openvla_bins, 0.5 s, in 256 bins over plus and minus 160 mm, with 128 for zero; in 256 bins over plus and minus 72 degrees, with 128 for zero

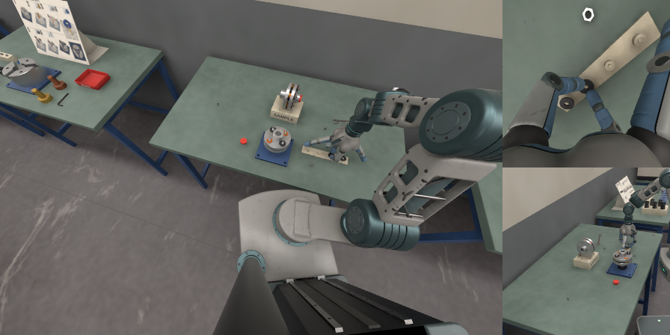R 365 -64 746, 0 42 91, 31 -86 40, 10, tips 0 -16 157, 124 0 138, 0 13 157, -124 0 138. Base. Camera 684, 0 -42 -91

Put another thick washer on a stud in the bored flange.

128 128 128 128 128 128 0 128 134 127 122 128 133 128 124 125 134 128 133 128 128 128
